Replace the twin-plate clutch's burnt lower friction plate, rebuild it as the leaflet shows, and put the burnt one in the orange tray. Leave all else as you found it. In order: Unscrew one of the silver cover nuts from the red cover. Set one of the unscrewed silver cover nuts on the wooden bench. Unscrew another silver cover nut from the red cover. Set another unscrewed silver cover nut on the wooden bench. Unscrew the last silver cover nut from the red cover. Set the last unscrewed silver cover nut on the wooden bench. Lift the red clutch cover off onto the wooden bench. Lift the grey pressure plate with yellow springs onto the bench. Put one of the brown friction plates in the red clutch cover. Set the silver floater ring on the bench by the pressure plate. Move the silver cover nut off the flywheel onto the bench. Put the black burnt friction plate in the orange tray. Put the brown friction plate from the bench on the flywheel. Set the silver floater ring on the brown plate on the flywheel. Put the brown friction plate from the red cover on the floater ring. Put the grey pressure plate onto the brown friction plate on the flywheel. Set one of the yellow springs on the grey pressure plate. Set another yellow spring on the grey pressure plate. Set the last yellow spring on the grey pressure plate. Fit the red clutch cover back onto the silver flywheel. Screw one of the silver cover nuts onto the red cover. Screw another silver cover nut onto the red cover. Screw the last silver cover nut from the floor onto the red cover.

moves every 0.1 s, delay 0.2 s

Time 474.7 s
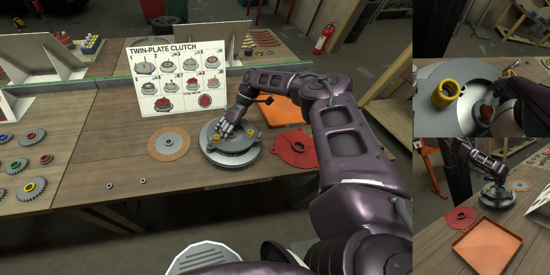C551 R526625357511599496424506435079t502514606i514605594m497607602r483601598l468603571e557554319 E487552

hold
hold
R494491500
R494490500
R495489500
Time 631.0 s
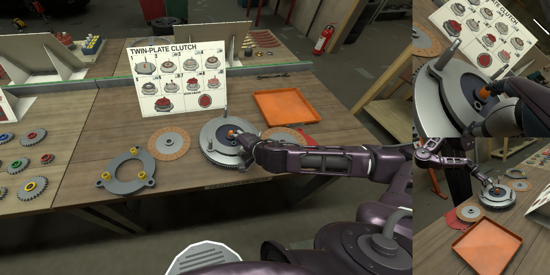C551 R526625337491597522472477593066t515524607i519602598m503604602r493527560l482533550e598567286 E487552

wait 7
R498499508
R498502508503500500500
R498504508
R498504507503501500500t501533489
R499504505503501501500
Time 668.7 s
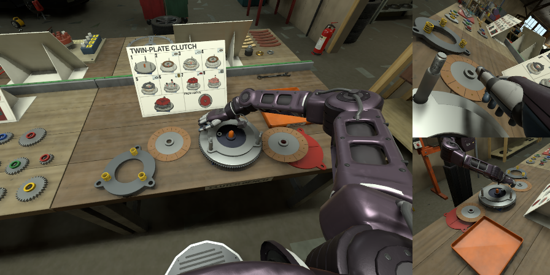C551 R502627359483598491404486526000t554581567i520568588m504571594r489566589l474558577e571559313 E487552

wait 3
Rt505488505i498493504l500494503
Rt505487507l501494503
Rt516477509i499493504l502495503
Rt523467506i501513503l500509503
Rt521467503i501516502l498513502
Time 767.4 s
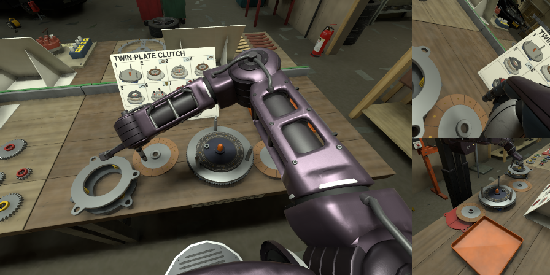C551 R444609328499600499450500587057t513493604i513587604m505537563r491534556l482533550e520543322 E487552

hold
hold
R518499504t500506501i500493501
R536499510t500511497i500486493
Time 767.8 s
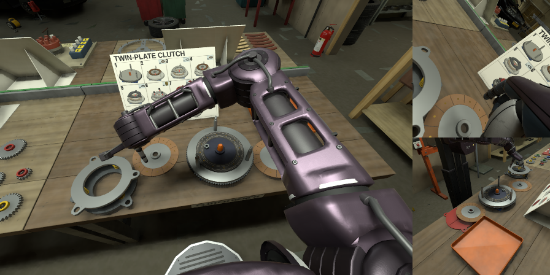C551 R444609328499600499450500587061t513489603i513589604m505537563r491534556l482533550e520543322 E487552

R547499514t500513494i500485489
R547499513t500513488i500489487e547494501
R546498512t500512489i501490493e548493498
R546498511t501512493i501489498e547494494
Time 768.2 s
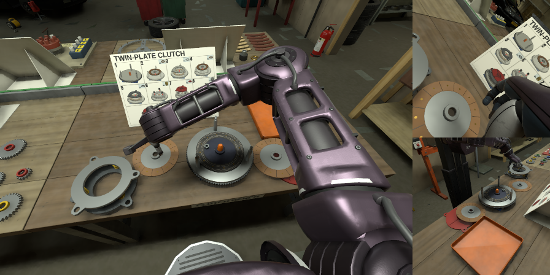C551 R460609332498600499450500587037t513504598i513571594m505537563r491534556l482533550e536543323 E487552

R545499511t501510497i501494500e547496492
R544499512i500496500e544497489
R543502512t500502499e543499487
R543508512e541504485
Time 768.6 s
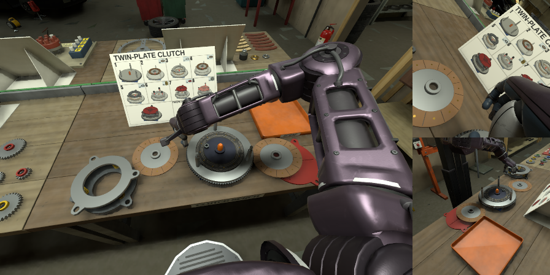C551 R479608338498600499450500587020t514517591i514561592m505537563r491534556l482533550e556541320 E487552

R541514510t500501500
R536522506t500499500i501497499m500500499
R522522502t500502499i501495498m500500497r500500498l500500498
R508517500t500501500i500500499m501500500r500500499l501500500
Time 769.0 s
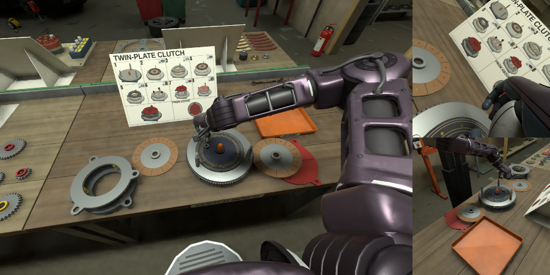C551 R495612341499600499450500587018t514518590i514560592m505537563r491534556l482533550e568542315 E487552

R500514500i499502500m500500501l500500501
R498514500r500500501l500500501
R499514499i500501501
R500513499
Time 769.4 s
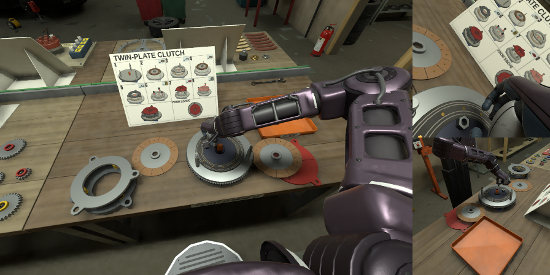C551 R499619342499600499450500587016t514519590i514559591m505537562r491534555l482533550e572547313 E487552

R500508499
R499503499
hold
hold
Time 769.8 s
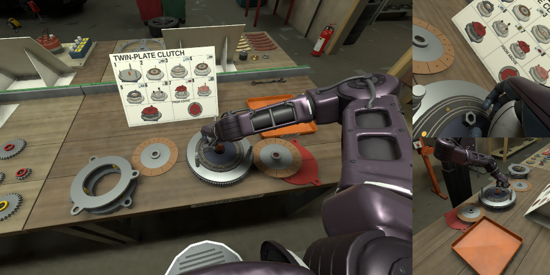C551 R499624342499600499450500587017t514519590i514560592m505537563r491534555l482533550e572551313 E487552

hold
R498502500
R496504501e494500503
R495506501
R496506501
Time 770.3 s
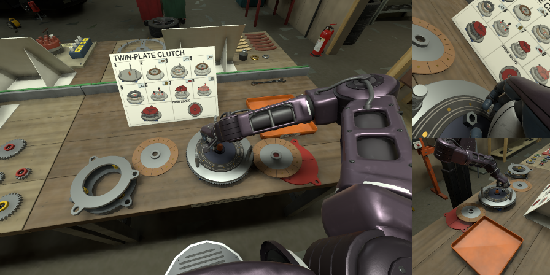C551 R498625342499600499450500587017t514519590i514560592m505537563r491534555l482533550e571551314 E487552

R497507500
R498506500
R499505499
R499505499
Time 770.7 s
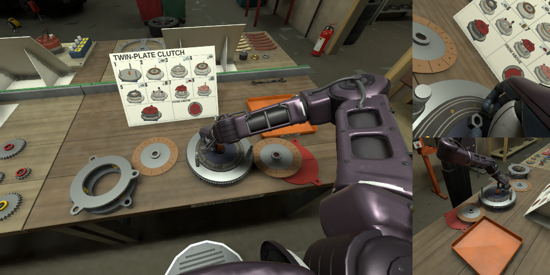C551 R497627343499600499450500587017t514519590i514560592m505537563r491534555l482533550e569552315 E487552

R499506499
R499505499
R500503499
hold
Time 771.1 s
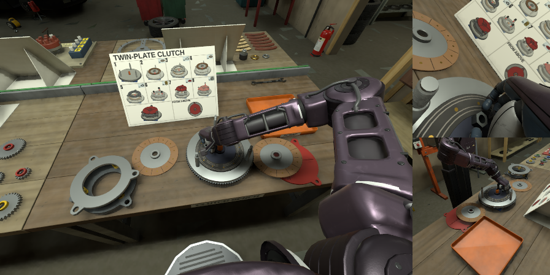C551 R497630343499600499450500587017t514519590i514560592m505537563r491534555l482533550e569553315 E487552

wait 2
Rt501505500i501495500
hold
Ri500495500
Rt500502500i500495500
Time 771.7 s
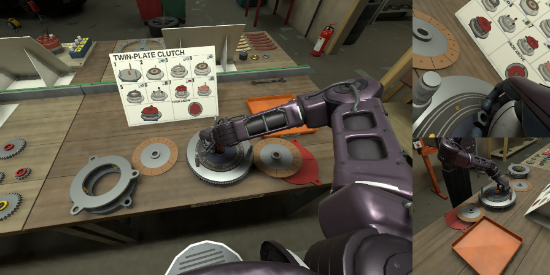C551 R497630343499600499450500587013t514521590i515557592m505537563r491534555l482533550e569554315 E487552

Ri500495500
Rt500502500i501495500
Ri500499500
Rt500501499i500498498m500500499
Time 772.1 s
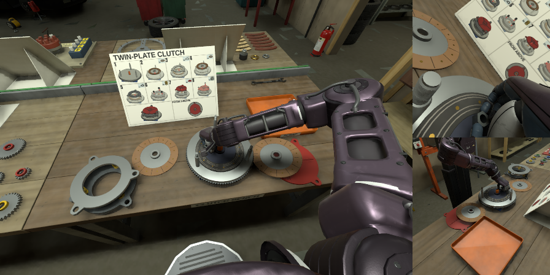C551 R497630343499600499450500587008t514524591i515552592m505537563r491534555l482533550e569554315 E487552

Rt500503498i500496497m500500497r500500497l501500498
Ri501496498
Rt501504499i501495499m500500497
Rm500500497r500500498l501500498
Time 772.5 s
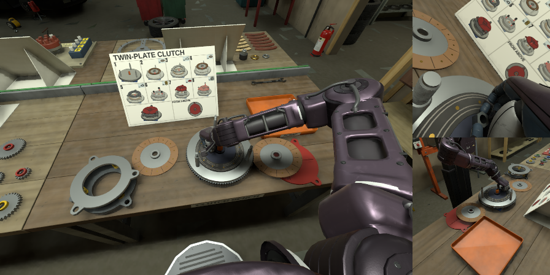C551 R497630343499600499450500587007t514525590i515551591m505537561r492534555l482533550e569554315 E487552

Rr500500498
Rm500500497r500500498l500500498
hold
Rm500500498r500501498l500501498
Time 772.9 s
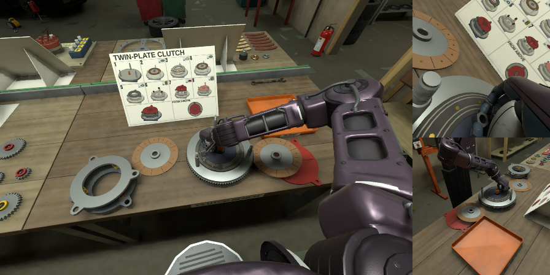C551 R497630343499600499450500587006t515525590i515550592m505537557r492534551l483533547e569554315 E487552

hold
R499499499
R499496499
R499493499m500501499r500501499l500501499
R500491500
R499488499
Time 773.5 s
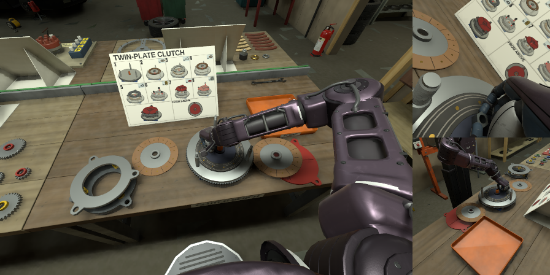C551 R497629343499600499450500587006t515525590i515550592m505537555r492534549l482534545e569553315 E487552

R496478498
R492468497
R484466495e491477504
R476471491e481480508
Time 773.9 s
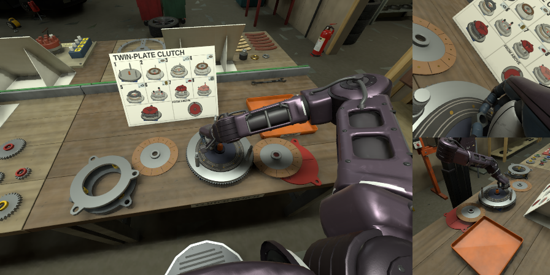C551 R497624342499600499450500587007t515525590i515550592m505538554r492535549l482535544e570551314 E487552

R469482487e475489510
R465492483e469496512
R464498481
R464499480
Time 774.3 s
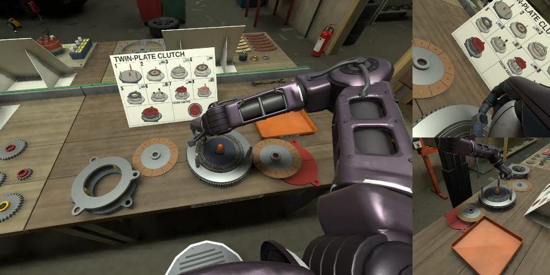C551 R488613340499600499450500587007t515525591i515550592m505538554r492535549l482535544e563544317 E487552

R468506476
R472510473
R480516471e473515504
R487520470
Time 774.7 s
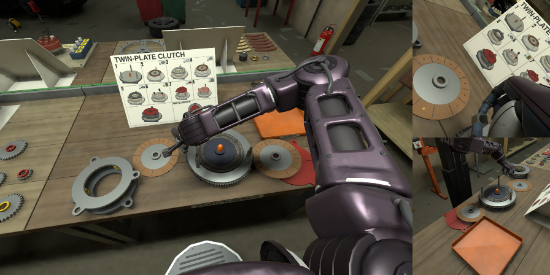C551 R473615330499600499450500587007t515525591i515550592m505538554r492535549l482535544e546548322 E487552

R492522469e477511502
R494524468e474509501
R494526470e472509500
R495529474e474515498
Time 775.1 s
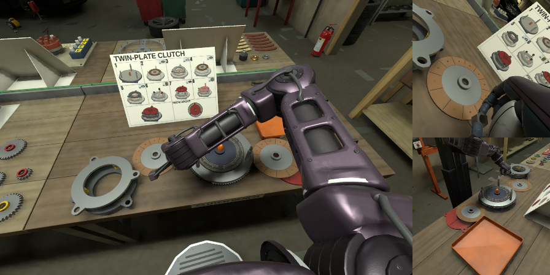C551 R468621320499600499450500587007t515525591i515550592m505538554r492535549l482535544e539552323 E487552

R497534484e482522497
R498534493
R499525498
R499512499e503515497
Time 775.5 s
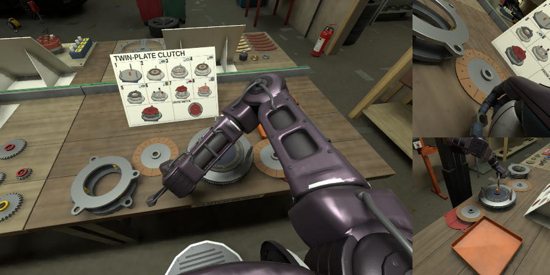C551 R466635310499600499450500587007t515525591i515550592m505538554r492535549l482535544e528561322 E487552

R499506499
R499505499
R500506499
R500504500
